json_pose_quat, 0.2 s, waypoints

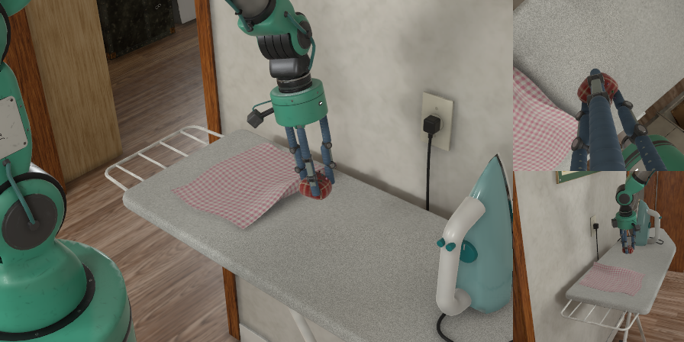R 606 -91 973, 0 -24 -97, 8 -97 24, 41. Camera -362 -940 1845, 58 61 -55, 70 -71 -6
{"arm": {"position": [0.606, -0.091, 0.973], "rotation": [0.119, 0.992, 0.042, -0.004], "gripper": 0.041}}

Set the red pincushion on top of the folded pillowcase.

{"arm": {"position": [0.611, -0.028, 0.972], "rotation": [0.112, 0.993, 0.042, -0.004], "gripper": 0.039}}
